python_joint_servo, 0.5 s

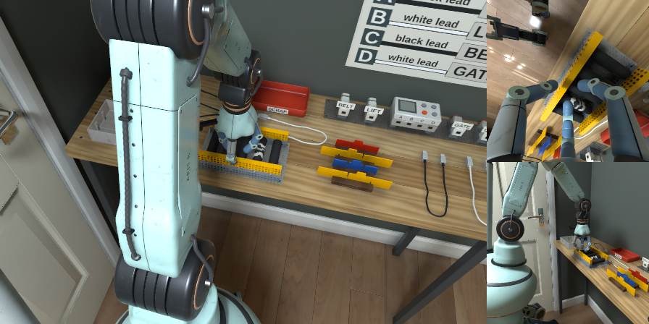R joints 24 7 127 6 37 -9, 311 -144 879, -1 0 -100, 94 -33 -1, 37, tips 0 -26 147, 23 13 147, -23 13 147. Torso joints 195. Base. Camera -276 -68 1612, 60 -10 -80, -12 -99 3
arm.servo_j([0.411, 0.125, 2.216, 0.111, 0.643, -0.158])
arm.gripper.move(0.037)
arm.move_thumb(0.000, -0.026, 0.147)
arm.move_index(0.023, 0.013, 0.147)
arm.move_middle(-0.023, 0.013, 0.147)
torso.move(0.195)
base.move(0.000, 0.000, 0.000)

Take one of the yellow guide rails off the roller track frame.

arm.servo_j([0.401, 0.175, 2.237, 0.124, 0.571, -0.164])
arm.move_middle(-0.023, 0.014, 0.147)
